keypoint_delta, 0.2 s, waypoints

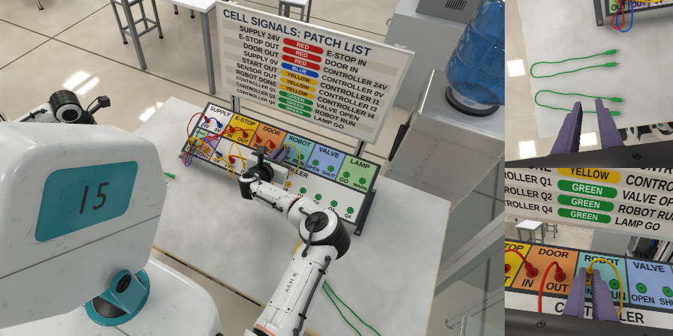R 111 845 744, 43 36 83, 89 0 -47, 10. L -427 799 658, 8 98 15, 88 0 -47, 23. Base. Camera 981, 0 79 62, 100 0 0

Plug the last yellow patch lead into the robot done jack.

R502510503508500496490500505 L500500500 B500500500
